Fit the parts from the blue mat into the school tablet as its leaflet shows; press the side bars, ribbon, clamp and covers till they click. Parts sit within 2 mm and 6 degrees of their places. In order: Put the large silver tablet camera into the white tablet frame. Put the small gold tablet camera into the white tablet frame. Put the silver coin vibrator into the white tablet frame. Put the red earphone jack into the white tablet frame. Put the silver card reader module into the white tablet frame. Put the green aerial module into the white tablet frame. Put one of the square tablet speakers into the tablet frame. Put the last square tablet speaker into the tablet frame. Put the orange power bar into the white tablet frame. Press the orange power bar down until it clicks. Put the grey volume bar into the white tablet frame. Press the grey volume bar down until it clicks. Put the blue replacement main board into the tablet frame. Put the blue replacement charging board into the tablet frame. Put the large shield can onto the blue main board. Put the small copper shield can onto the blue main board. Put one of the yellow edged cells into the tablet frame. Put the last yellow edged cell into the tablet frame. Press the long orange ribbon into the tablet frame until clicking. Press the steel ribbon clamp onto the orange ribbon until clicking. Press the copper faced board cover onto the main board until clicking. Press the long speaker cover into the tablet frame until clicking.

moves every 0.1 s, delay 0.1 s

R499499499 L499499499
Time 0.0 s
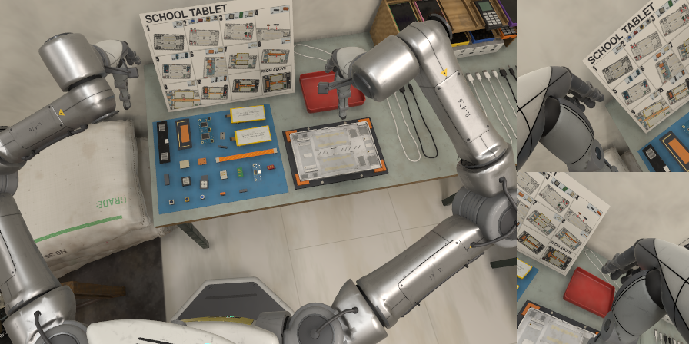C569 R543657362500600500494500600104t509490633i525612635m507613635r489613631e605645288 L426661372500600500506500400104t509510633i525388635m507387635r489387631e359654309

Li499500500m500502500
Li497500500m499521498r499511501
Li494500500m498547484r499545493
Li493500500m500558458r500563468
Lm501542454r501554444
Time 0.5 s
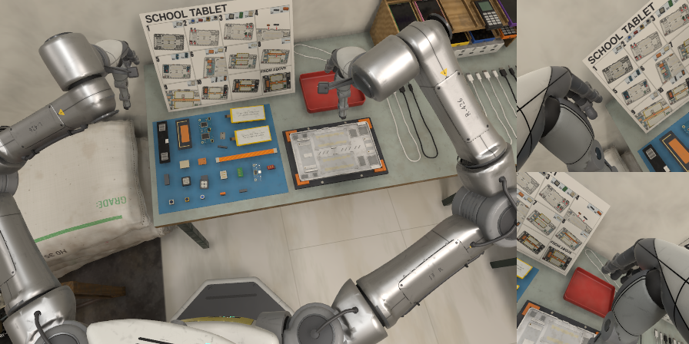C569 R543657362500600500494500600104t509490633i525612635m507613635r489613631e605645288 L426661372500600500506500400088t509510633i520388635m505424626r487418629e359654309

Li497500500m502518467r502525450
hold
Lm500501493r500500492
Lm500500495r500500497
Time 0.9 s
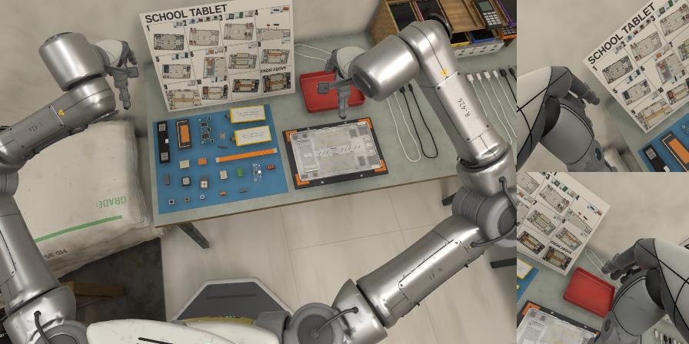C569 R543657362500600500494500600104t509490633i525612635m507613635r489613631e605645288 L426661372500600500506500400073t509510633i516388634m507453585r489457573e359654309

R499497498 L499498498
R499492498e499494502 L499493498e501495501
R499486499e499487502 L499486499e501488501
R499480499e499482502 L500480498e501482501
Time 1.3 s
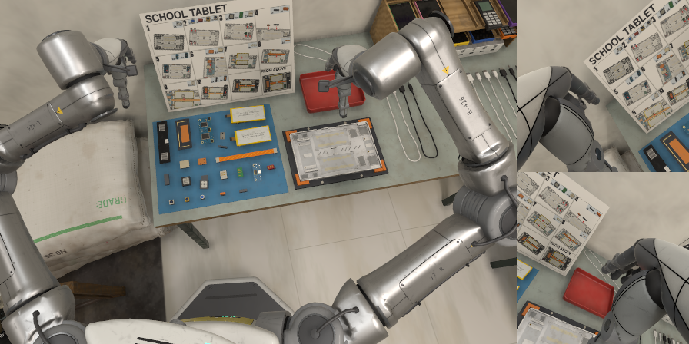C569 R543655362500600500494500600104t509490633i525612635m507613635r489613631e604644288 L425658372500600500506500400073t509510633i516388634m507453581r489457571e359653309

R499475498e498480503 L500476498e502479501
R499474498e497479503 L499474499e502478501
R499477499e498481503 L499477499e502480501
R500479499e499482503 L499479499e501482501
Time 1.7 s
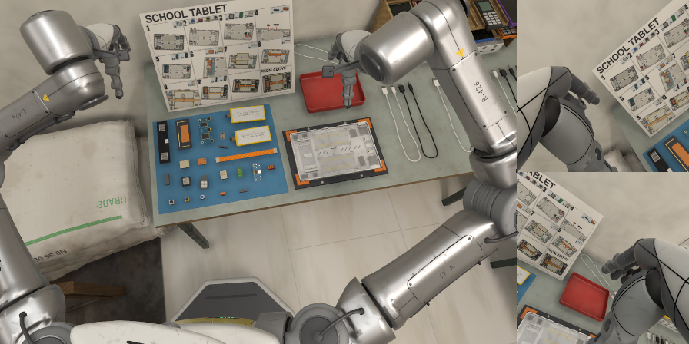C569 R543645362500600500494500600104t509490633i525612635m507613635r489613631e604635288 L426648372500600500506500400073t509510633i516388634m507453580r489457571e359644309

R499478499e499480502 L499478499e501480501
R499479499e499480502 L499480498e500481500
R499480498e499481502 L499480498e500482501
R499478498e499480502 L499478499e501481501
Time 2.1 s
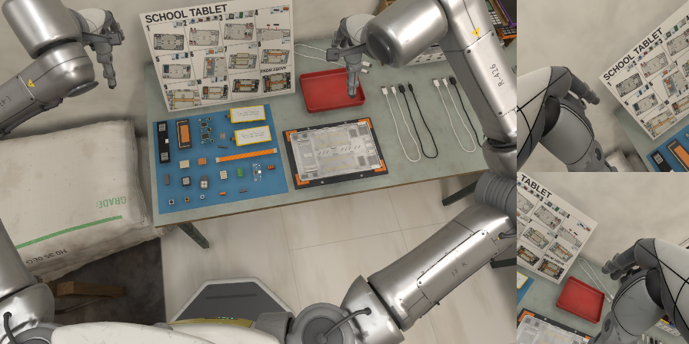C569 R543636362500600500494500600104t509490633i525612635m507613635r489613631e604626288 L426639372500600500506500400073t509510633i516388634m507453580r489457571e359635309

R499478499e499480502 L499479499e501480501
R499478499e498480503 L499478498e501480501
R499478499e498481503 L499478498e501480501
R499479498e499482502 L499480499e501481501
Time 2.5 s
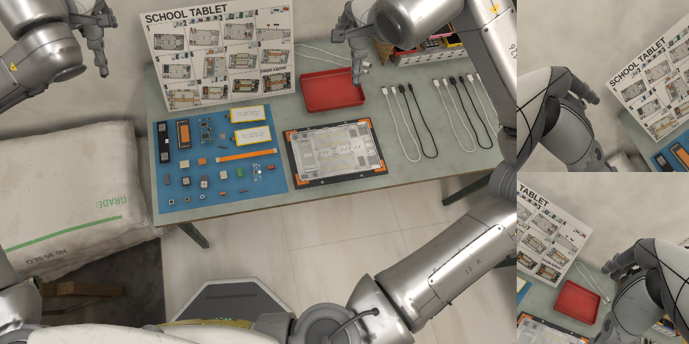C569 R543626362500600500494500600104t509490633i525612635m507613635r489613631e604616288 L426630372500600500506500400073t509510633i516388634m507453580r489457571e359626309

R499481498e499482502 L499482499e500483501
R499485499e500483501 L499485499e499485501
R499491499e500489501 L499491498e500491501
hold
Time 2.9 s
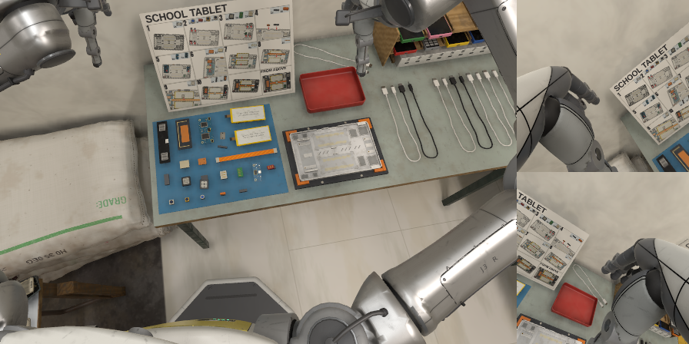C569 R543619362500600500494500600104t509490633i525612635m507613635r489613631e604608288 L426623372500600500506500400073t509510633i516388634m507453580r489457571e359617309

hold
hold
hold
hold
hold
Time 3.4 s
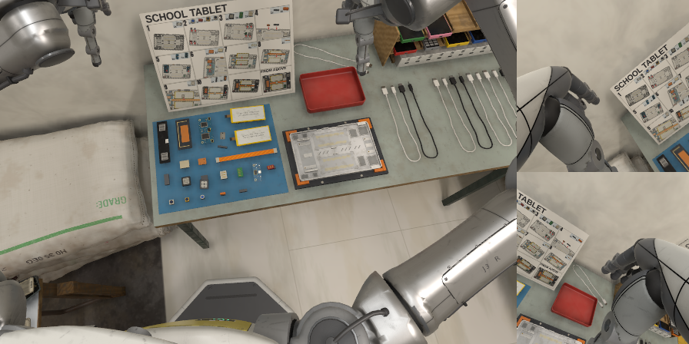C569 R543619362500600500494500600104t509490633i525612635m507613635r489613631e605607288 L426623372500600500506500400073t509510633i516388634m507453580r489457571e359617309

B500494500
B500483500
B500471500
B500461500
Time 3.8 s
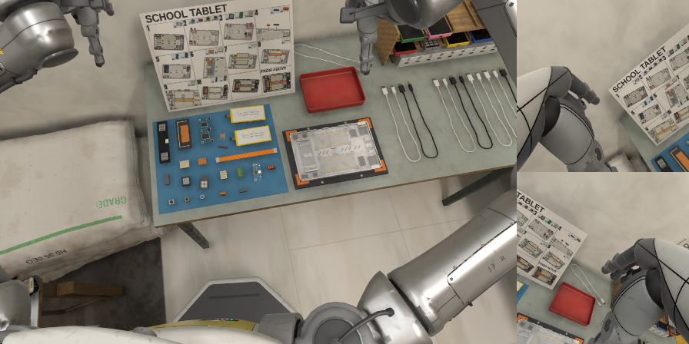C569 R546618362500600500494500600104t509490633i525612635m507613635r489613631e608607288 L428623372501600500506500400073t509510633i516388634m507453580r489457571e362617309

B500453500
B500446500
B500441500
B500439500
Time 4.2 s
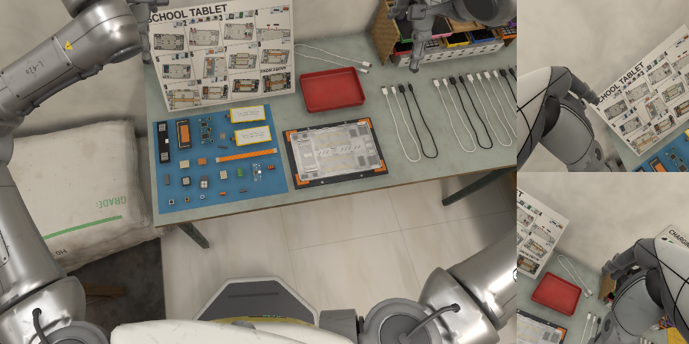C569 R569619364500600500494500600104t509490633i525612635m507613635r489613631e628607289 L452623374500600500506500400073t509510633i516388634m507453580r489457571e382617310

B500440500
B500443499
B500448499
B501455500
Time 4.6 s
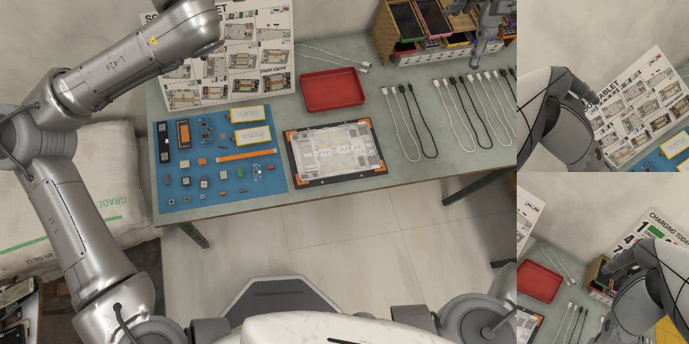C569 R596619365500600500494500600104t509490633i525612635m507613635r489613631e654607290 L479623375500600500506500400073t509510633i516388634m507453580r489457571e408617312

B501465500
B500476500
B500488500
hold
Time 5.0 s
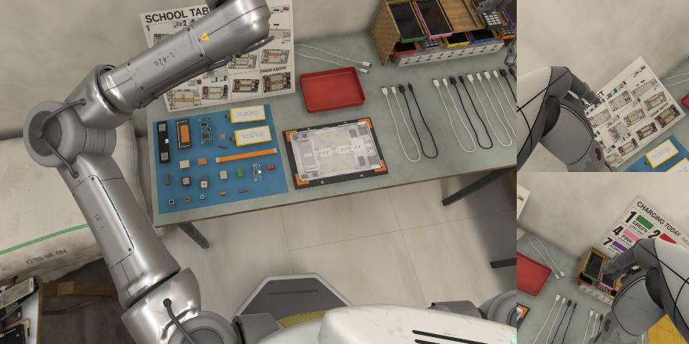C569 R609619366499600500494500600104t509490633i525612635m507613635r489613631e670607292 L492623376499600500506500400073t509510633i516388634m507453580r489457571e424617312

hold
L499499499
hold
hold
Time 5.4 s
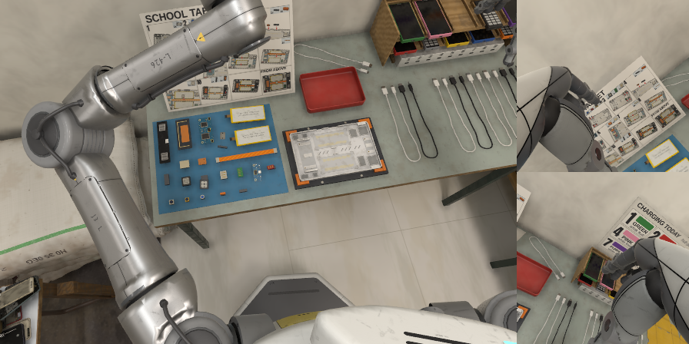C569 R608619366500600500494500600104t509490633i525612635m507613635r489613631e671607292 L491623376500600500506500400073t509510633i516388634m507453580r489457571e425617313

hold
hold
hold
hold
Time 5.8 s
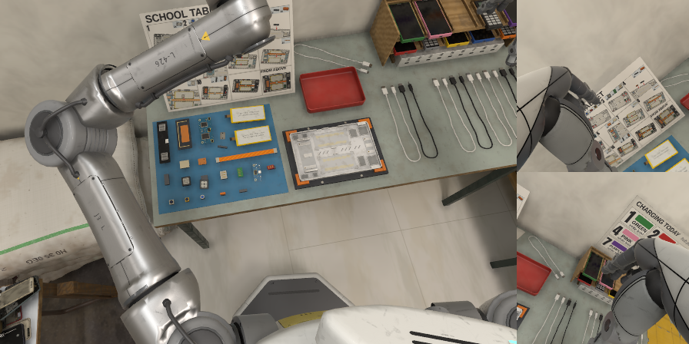C569 R609619366500600500494500600104t509490633i525612635m507613635r489613631e671607291 L492623376500600500506500400073t509510633i516388634m507453580r489457571e425616313

L498501499
L495507499499503500500
L490517498497506500500
L482529497495509499500e482516489
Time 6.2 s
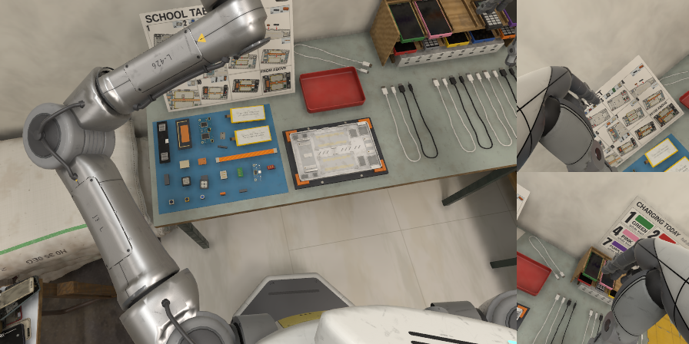C569 R609619366500600500494500600104t509490633i525612635m507613635r489613631e671607292 L491625376500600499502499400073t509510633i516388634m507453580r489457571e424617312

L476539495494512499500e475521483
L470547491493515498500e470526477
L467554487492518497500e467527471
L464560481493519496500e465527464
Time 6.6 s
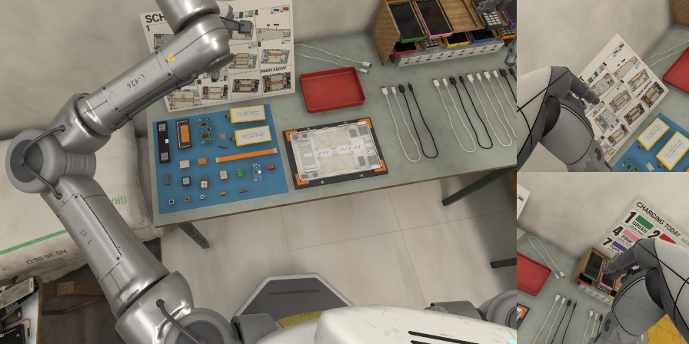C569 R609619366500600500494500600104t509490633i525612635m507613635r489613631e671607292 L480644374500599489482489402073t509510633i516388634m507453580r489457571e413626305

L462563475494520495500e464528457
L461563469496520494500e464523450
L462562464498519493500e466517445
L464559459499518492500e470511443
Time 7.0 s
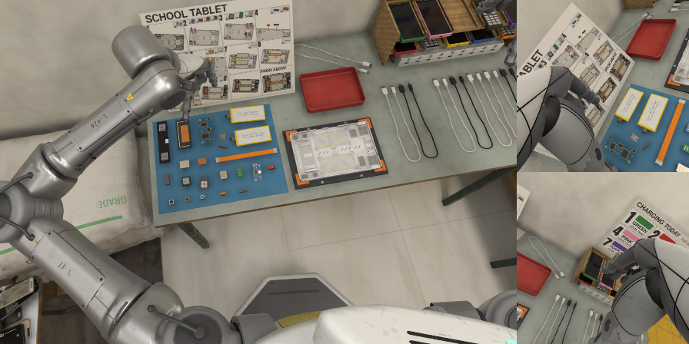C569 R609619366500600500494500600104t509490633i525612635m507613635r489613631e671607291 L463672363502598481453484413073t509510633i516388634m507453580r489457571e397637287

L466554456501516492500e475505443
L468548455503514493500e480498446
L471542455505512495500e485493450
L475536457505509496500e489486456
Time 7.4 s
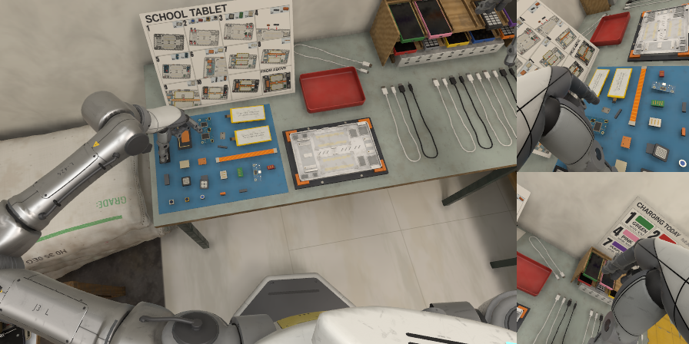C569 R609619366500600500494500600104t509490633i525612635m507613635r489613631e671607292 L449695344508598483433493427073t509510633i516388634m507453580r489457571e385638261

L478530460505507497500
L481524464505506498500
L484519469505504499500
L487514476504503500500
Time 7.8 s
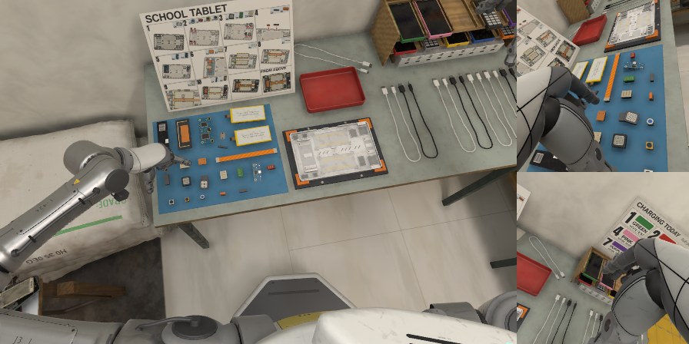C569 R609619366500600500494500600104t509490633i525612635m507613635r489613631e671607292 L439707328511599491425502434073t509510633i516388634m507453580r489457571e381631243

L491510481503503500500
L494506487
L497502493
L499500497500500501500
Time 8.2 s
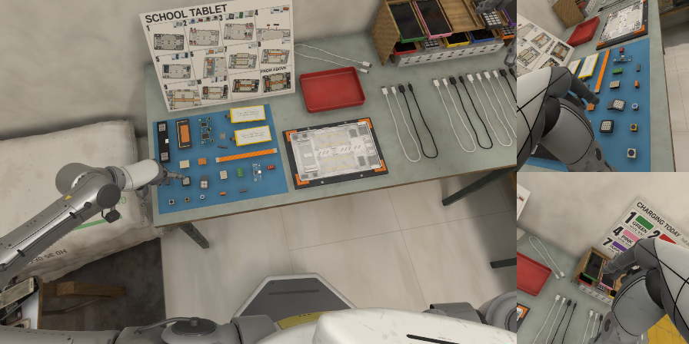C569 R609619366500600500494500600104t509490633i525612635m507613635r489613631e671607292 L435712321511599495423505436073t509510633i516388634m507453580r489457571e381625237

L500499499
hold
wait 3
L501498499
hold
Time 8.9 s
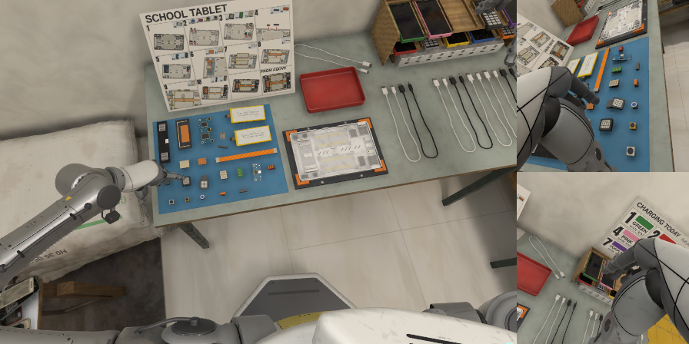C569 R609619366500600500494500600104t509490633i525612635m507613635r489613631e671607292 L435712321510599495423504436073t509510633i516388634m507453580r489457571e381625236

L501499498
hold
hold
hold
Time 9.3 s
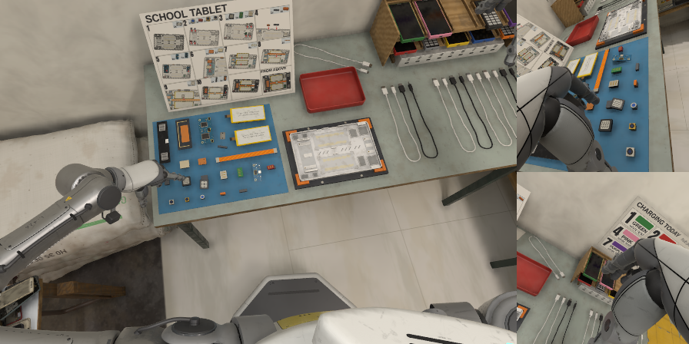C569 R609619366500600500494500600104t509490633i525612635m507613635r489613631e671607292 L435711321510599495423504436073t509510633i516388634m507453580r489457571e381624236

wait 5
L500503500499504499500t501496501i500506501
L500508500498509498500t501493501i500510501
L500512501498513498500t502490501i500511501
L499515501497515498500t502490500i500510500
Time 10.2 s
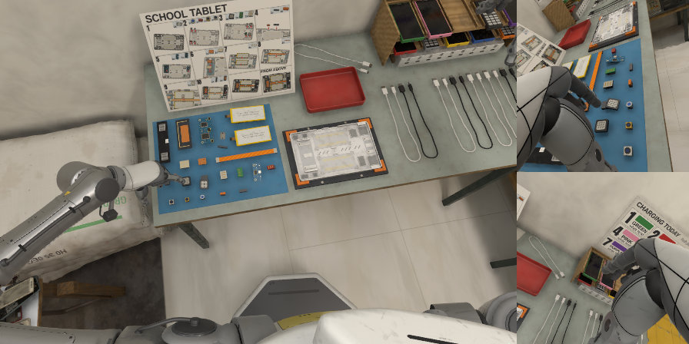C569 R609619366500600500494500600104t509490633i525612635m507613635r489613631e671607292 L435714321511599492418505443064t510505634i516396635m507453580r489457571e380628238

L500517501496516497500t502490500i500510498
L501517501495517498500t502491497i500511494
L501514501495517498500t502491494i500510491
L501511501496516498500t502490491i500510490
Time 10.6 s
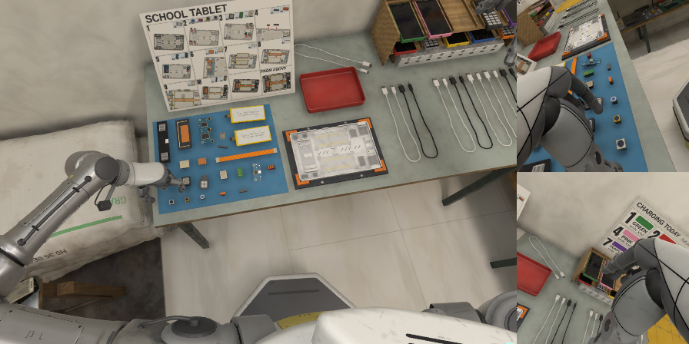C569 R608619366500600500494500600104t509490633i525612635m507613635r489613631e671607292 L435722322512598483406505465043t512492633i516411631m507453580r489457571e381642245

L501508500497512499500t502490491i500509494
L501505500498507500500t502490494i501510498
L500502500499503501500t502491497i502510500
L500500499i501511500
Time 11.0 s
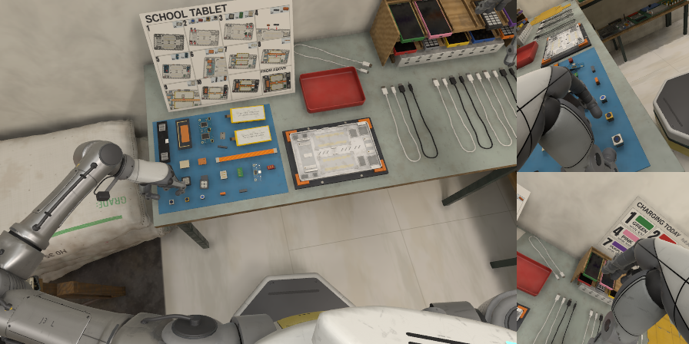C569 R609619366500600500494500600104t509490633i525612635m507613635r489613631e671607292 L435725322511597478402506480025t515479623i517423624m507453580r489457571e383650252

Lt501496500i501506500
Lt500496500i500505500
Lt501495500
Lt501495500
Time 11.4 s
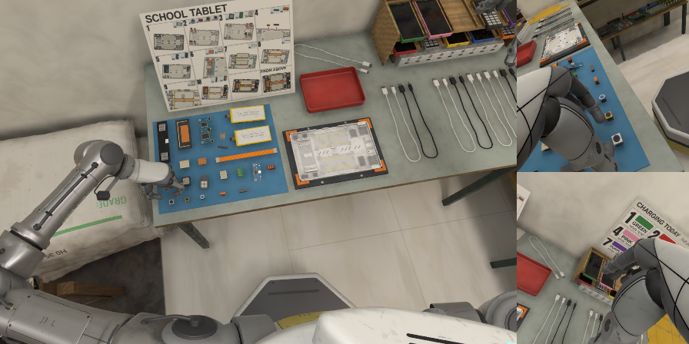C569 R609619366500600500494500600104t509490633i525612635m507613635r489613631e671607292 L435725322510597477402505480015t516473623i518431624m507453580r489457571e384651252

Lt501495500
Lt500498500
Lt500495499i501506498m500500499r500500499
Lt500498500i500501500m500499500r500499500
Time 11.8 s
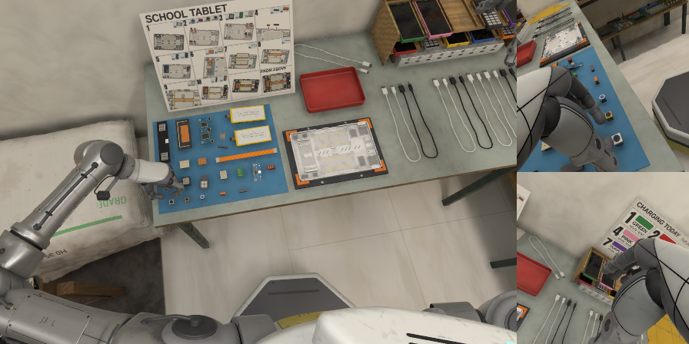C569 R609619366500600500494500600104t509490633i525612635m507613635r489613631e671607292 L435725322510597477402505480009t517468622i518432624m507453580r489457571e384651252

Lt500497499i500503499
Lt500499500i500498500m500500501r500500501
Li500499500
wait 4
L501505497500501500500
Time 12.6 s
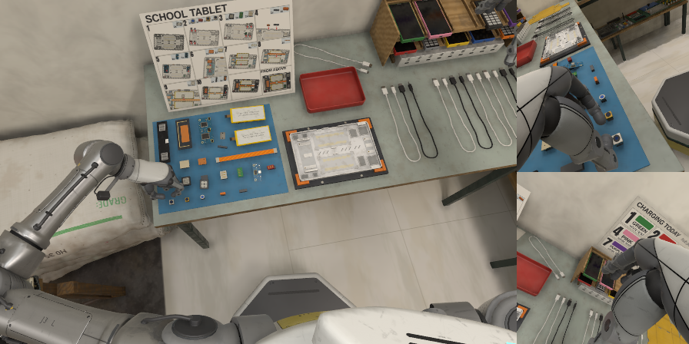C569 R609619366500600500494500600104t509490633i525612635m507613635r489613631e671607292 L435725322510597477402505480006t517465622i519433624m507453580r489457572e384651252

L502512494500502500500
L502514494500502500500
L501511496500502500500
L501507498
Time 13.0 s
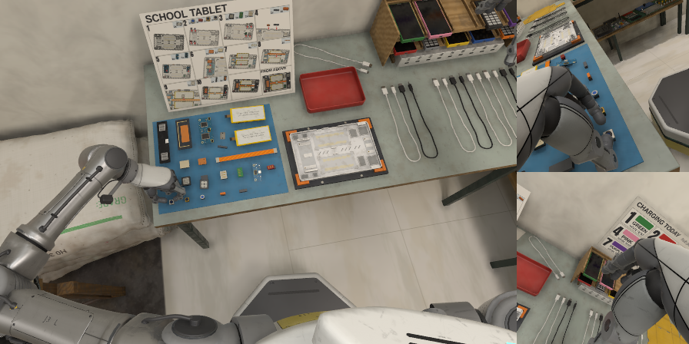C569 R609619366500600500494500600104t509490633i525612635m507613635r489613631e671607292 L436730320509597477402505483006t517465622i519433624m507453580r489457572e384653252

L501505499
hold
hold
Lt500499500i500502500
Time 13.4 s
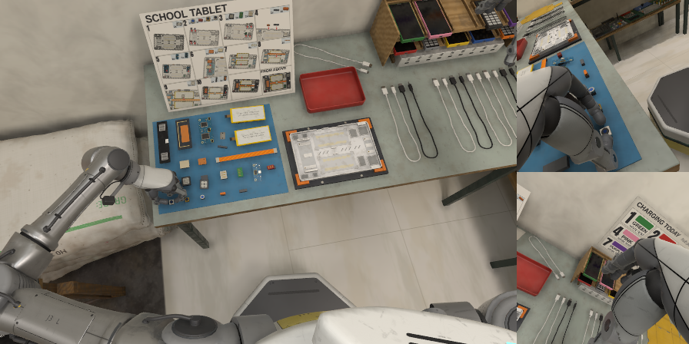C569 R609619366500600500494500600104t509490633i525612635m507613635r489613631e671607292 L436732320509597477402505484006t517465622i519433624m507453580r489457572e385655252

Lt501496500i501505500
hold
Lt500496500i500505500
Lt501496500i500505500
Lt500498500i500502499m500500499r500500499
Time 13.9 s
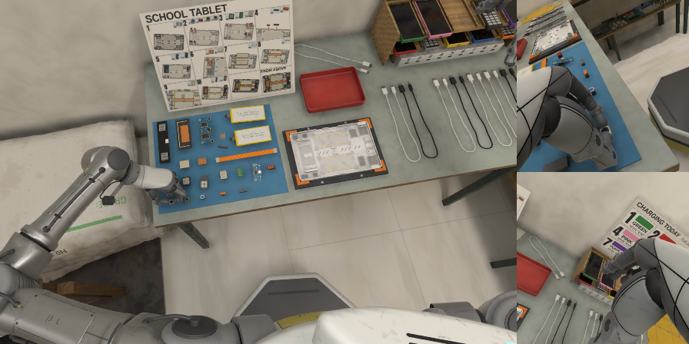C569 R609619366500600500494500600104t509490633i525612635m507613635r489613631e671607292 L436732320509597477402505483000t518462622i519438624m507453580r489457572e385655252

Lt500497499i500503498m500500497r500500497
Lm500500496
Lt501495498i501505498r500500497
Lm500500497r500500497
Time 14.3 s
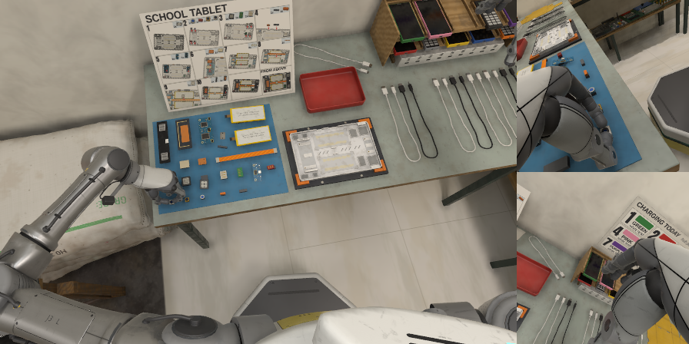C569 R609619366500600500494500600104t509490633i525612635m507613635r489613631e671607292 L436732320509597477402505483000t518462623i519438624m507453578r489457569e385655252

hold
Lm500500497r500499497
L500498499
L500496499
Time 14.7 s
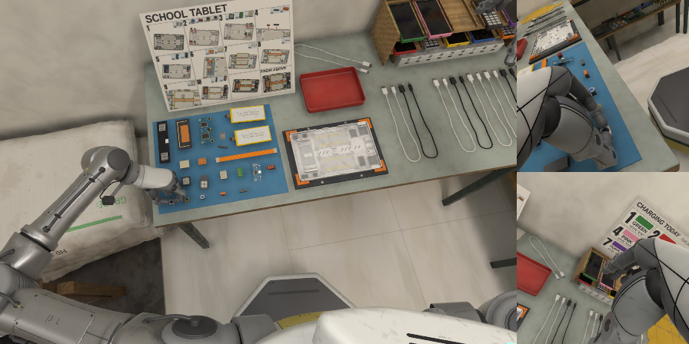C569 R609619366500600500494500600104t509490633i525612635m507613635r489613631e671607292 L436732320509597477402505483000t518462623i519438624m507453574r489456566e385655252

L500493499
L500490499
L501489499
L501490499e499492503
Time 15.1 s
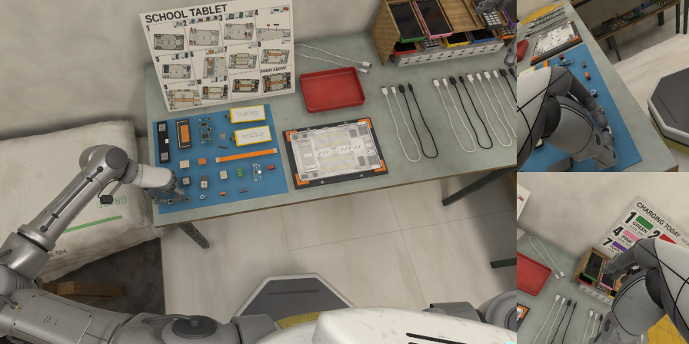C569 R609619366500600500494500600104t509490633i525612635m507613635r489613631e671607292 L435730320509597477402505483000t518462623i519438624m507453573r489456565e384653252

Le500496504
hold
hold
L500499499
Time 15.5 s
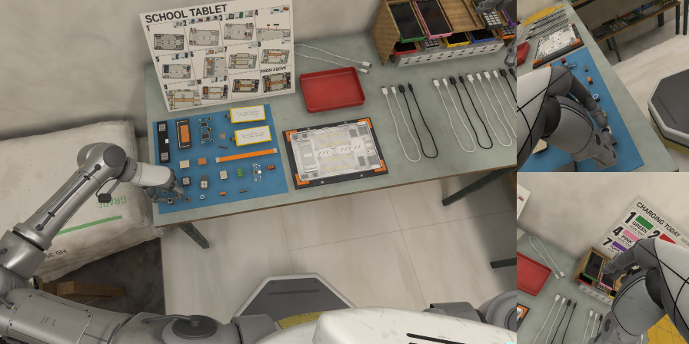C569 R609619366500600500494500600104t509490633i525612635m507613635r489613631e671607292 L436727320509597477402505484000t518462623i519438624m507453573r489456565e384651252

hold
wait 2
L508497504
L517494509501500501500
L527493515501499502500
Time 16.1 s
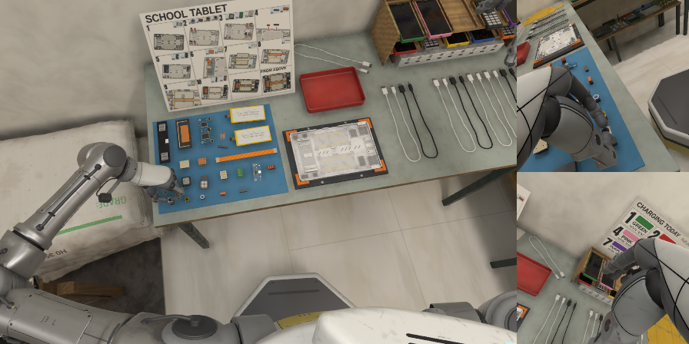C569 R609619366500600500494500600104t509490633i525612635m507613635r489613631e671607292 L437727321509597477402505483000t518462623i519438624m507453573r489456565e384652253

L536494519500499502500
L542495523500499502500t500495499i500504499m500499500
L545495525501499502500t500495499
L546495526502499502500i500504498
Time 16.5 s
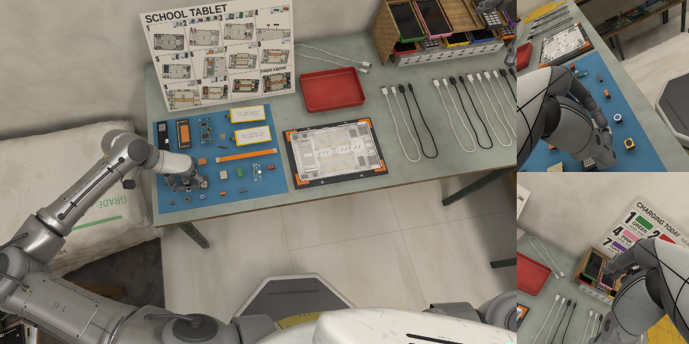C569 R609619366500600500494500600104t509490633i525612635m507613635r489613631e671607292 L451725329506597477402502482000t518462623i519438624m507453573r489456565e388657262

L546496526501499502500t500496498e521514538
L546497526501499502500e523511539
L546497526501499502500t500496498i501505497e526512538
L546498525501499502500t500495499
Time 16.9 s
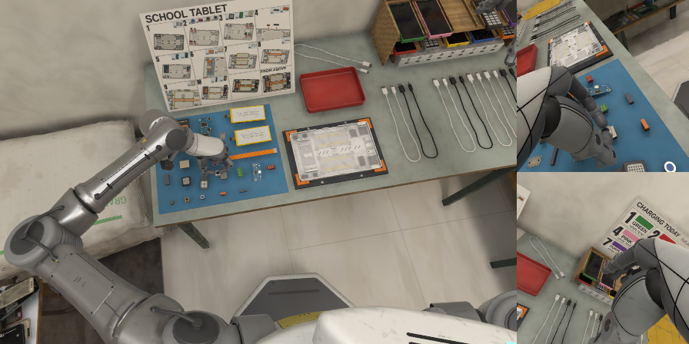C569 R609619366500600500494500600104t509490633i525612635m507613635r489613631e671607292 L472724341503597477402499481000t518461623i519438625m507453573r489456565e397663278

L546499525501499502500t500495499
L545499526502499502500t500495498i501505498
L545499526502499502500
L546500525501499502500
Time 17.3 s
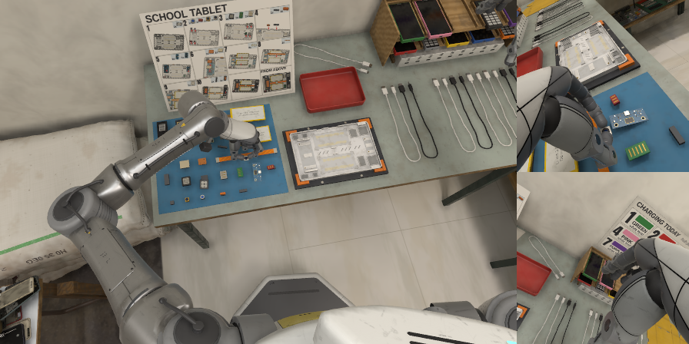C569 R609619366500600500494500600104t509490633i525612635m507613635r489613631e671607292 L492723352500597478402496480000t518462623i519438624m507452573r489456565e411667294

L545501525501499502500
L544502525
L542503524502499502500t500496499
L537505521t500496499
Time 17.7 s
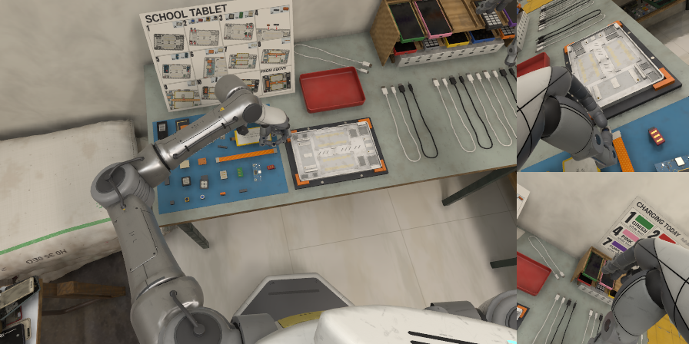C569 R609619366500600500494500600104t509490633i525612635m507613635r489613631e671607292 L513724363498597478402493479000t518461622i519438624m507452573r489456565e429670308

L529506517502499502500t500496499
L519507511t500495499
L511507506t500495498
L504506502t500495498
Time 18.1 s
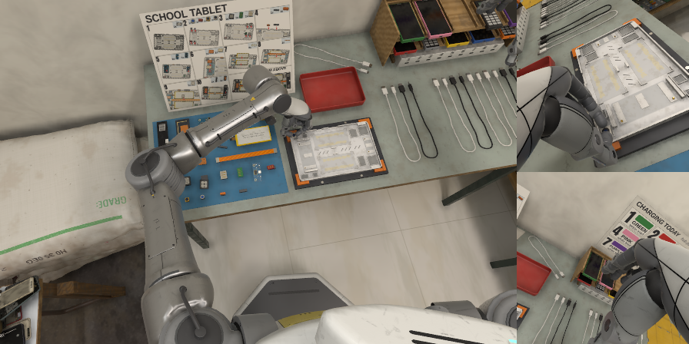C569 R609619366500600500494500600104t509490633i525612635m507613635r489613631e671607292 L526727371495598479403490478000t518461623i519438624m507452573r489456565e444670315

L500503500t500496498
L499501499t500496498
Lt500496498
Lt500496499
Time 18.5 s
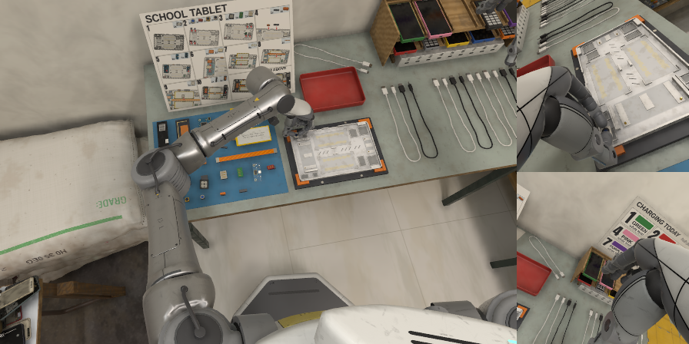C569 R609619366500600500494500600104t509490633i525612635m507613635r489613631e671607292 L528729372495598479403490478000t518462623i519438624m507452573r489456565e446671315

Lt500496499
Lt499496499
Lt499496498
Lt499495498
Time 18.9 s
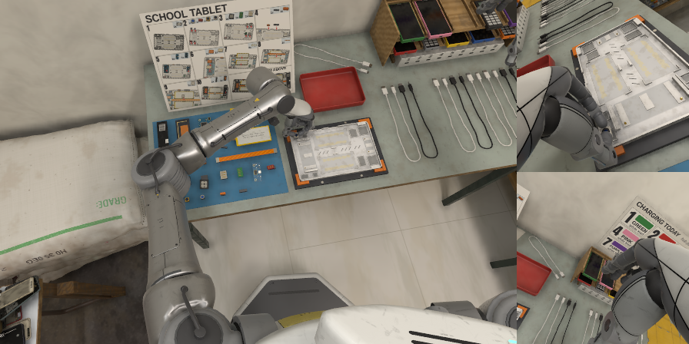C569 R609619366500600500494500600104t509490633i525612635m507613635r489613631e671607292 L528729372495598479403490478000t518462623i519438624m507452573r489456565e445671315

Lt499495498
Lt499496499
Lt499496499
L498499499t499496499
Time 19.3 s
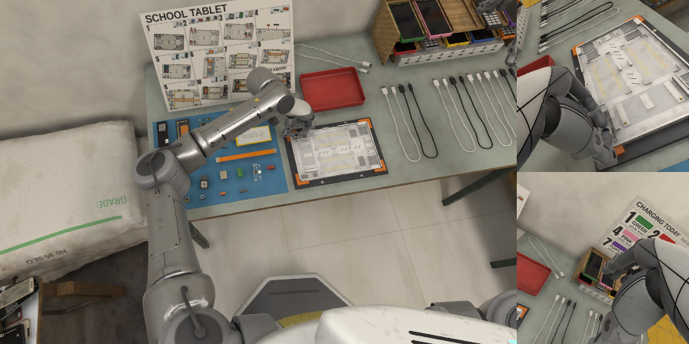C569 R609619366500600500494500600104t509490633i525612635m507613635r489613631e671607292 L528729372495598479403490478000t518462623i519438624m507452573r489456565e445671315

Lt499495498
Lt499495498
L499499498t499495498
Lt499495498
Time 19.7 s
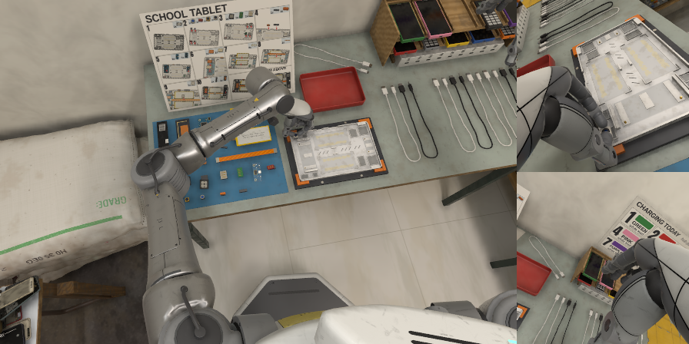C569 R609619366500600500494500600104t509490633i525612635m507613635r489613631e671607292 L527729372495598479403490478000t518462623i519438624m507452573r489456565e445671315

Lt499495498
L499500499497499500500t499495498
L499502500492498499500t499495498
L499503500491499498500t499496499e513496507
